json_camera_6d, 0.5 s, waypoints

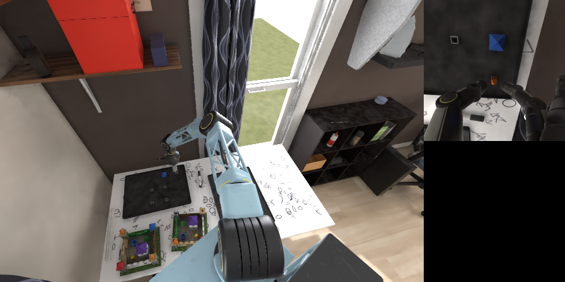R -268 199 1404, 1 69 72, -26 -69 67, 28, tips 0 -27 176, 30 124 157, 0 25 178, -30 125 157. Base. Camera 1218, 0 -69 -72
{"arm": {"position": [-0.268, 0.199, 1.404], "rotation": [-0.965, 0.195, -0.176, -0.262, -0.694, 0.671], "gripper": 0.028, "thumb": [0.000, -0.027, 0.176], "index": [0.030, 0.124, 0.157], "middle": [0.000, 0.025, 0.178], "ring": [-0.030, 0.125, 0.157]}, "base": [0.000, 0.000, 0.000]}

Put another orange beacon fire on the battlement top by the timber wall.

{"arm": {"position": [-0.262, 0.212, 1.418], "rotation": [-0.966, 0.192, -0.173, -0.258, -0.694, 0.672], "gripper": 0.015, "thumb": [0.000, -0.022, 0.174], "index": [0.030, 0.122, 0.159], "middle": [0.000, 0.018, 0.176], "ring": [-0.030, 0.123, 0.158]}, "base": [0.000, 0.000, 0.000]}
